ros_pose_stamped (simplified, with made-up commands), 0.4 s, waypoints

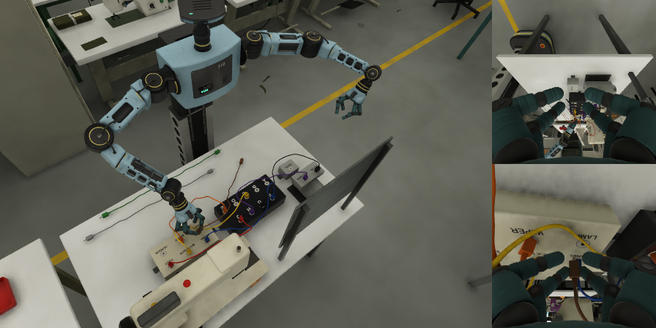R 489 -356 96, 50 8 -86, -14 99 1, 20, tips 19 -19 109, 19 18 108, -19 14 130, -19 -13 129. L 480 486 254, 0 -50 -87, 100 -1 1, 24, tips 19 20 109, 19 -20 109, -19 -21 131, -19 21 131. Base. Camera 954 -541 1306, -41 38 -83, 61 79 6
right_pose: {position: {x: 0.4892, y: -0.3565, z: 0.0957}, orientation: {x: -0.069, y: 0.963, z: 0.024, w: 0.259}}
right_gripper: {position: 0.0202}
right_thumb: {thumb_x: 0.0186, thumb_y: -0.0188, thumb_z: 0.1088}
right_index: {index_x: 0.0186, index_y: 0.0176, index_z: 0.1077}
right_middle: {middle_x: -0.0186, middle_y: 0.0138, middle_z: 0.1297}
right_ring: {ring_x: -0.0186, ring_y: -0.0130, ring_z: 0.1289}
left_pose: {position: {x: 0.4799, y: 0.4865, z: 0.2537}, orientation: {x: 0.687, y: 0.679, z: -0.181, w: 0.184}}
left_gripper: {position: 0.0238}
left_thumb: {thumb_x: 0.0186, thumb_y: 0.0200, thumb_z: 0.1092}
left_index: {index_x: 0.0186, index_y: -0.0201, index_z: 0.1093}
left_middle: {middle_x: -0.0186, middle_y: -0.0213, middle_z: 0.1309}
left_ring: {ring_x: -0.0186, ring_y: 0.0215, ring_z: 0.1306}
base: {forward: 0.0000, left: 0.0000, turn_left: 0.000}

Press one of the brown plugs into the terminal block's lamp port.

right_pose: {position: {x: 0.4892, y: -0.3565, z: 0.0897}, orientation: {x: -0.076, y: 0.963, z: 0.021, w: 0.256}}
right_gripper: {position: 0.0215}
right_index: {index_x: 0.0186, index_y: 0.0175, index_z: 0.1085}
right_middle: {middle_x: -0.0186, middle_y: -0.0018, middle_z: 0.1231}
right_ring: {ring_x: -0.0186, ring_y: 0.0021, ring_z: 0.1225}
left_pose: {position: {x: 0.4804, y: 0.4866, z: 0.2535}, orientation: {x: 0.687, y: 0.679, z: -0.182, w: 0.182}}
left_gripper: {position: 0.0244}
left_thumb: {thumb_x: 0.0186, thumb_y: 0.0194, thumb_z: 0.1088}
left_index: {index_x: 0.0186, index_y: -0.0197, index_z: 0.1093}
left_middle: {middle_x: -0.0186, middle_y: -0.0213, middle_z: 0.1302}
left_ring: {ring_x: -0.0186, ring_y: 0.0217, ring_z: 0.1303}
base: {forward: -0.0001, left: 0.0004, turn_left: 0.000}
